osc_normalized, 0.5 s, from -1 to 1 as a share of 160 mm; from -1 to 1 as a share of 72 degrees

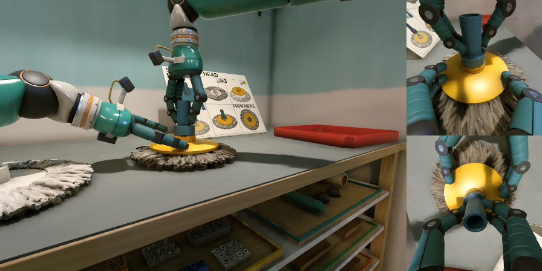R 558 -266 91, 0 0 -100, 98 20 0, 20, tips 0 -19 145, 12 20 146, -12 16 145. L 557 -224 47, 0 -93 -36, -100 4 -9, 100, tips 0 59 145, 12 -57 147, -12 -58 146. Base. Camera 165 -51 111, 82 -55 -14, -56 -83 0

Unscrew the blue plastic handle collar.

[0.003, -0.001, 0.001, 0.000, 0.000, 0.013, 0.58, 0.000, -0.137, 0.044, 0.000, 0.124, 0.038, 0.000, 0.101, 0.033, 0.000, 0.000, 0.000, 0.000, 0.000, 0.000, -0.35, 0.000, 0.000, 0.000, 0.000, 0.000, 0.000, 0.000, 0.007, 0.009, 0.000, 0.000, 0.000]
